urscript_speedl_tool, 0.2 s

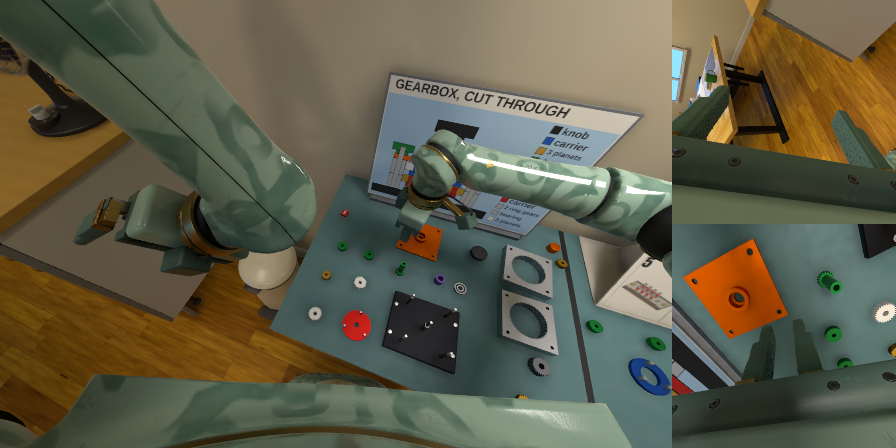R 164 464 293, -1 100 0, -56 -1 -83, 20. L -232 266 145, -85 53 7, 53 83 17, 110. Base. Camera 1312, 0 83 56, 100 0 0

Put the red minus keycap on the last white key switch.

speedl(in_tool([-0.246, -0.015, 0.003, -0.01, 0.05, 0.07]), a=5) # right
rq_move(208) # right
speedl(in_tool([0.000, 0.000, 0.000, 0.00, 0.00, 0.00]), a=5) # left
rq_move(0) # left
set_base([0.000, 0.000, 0.00])
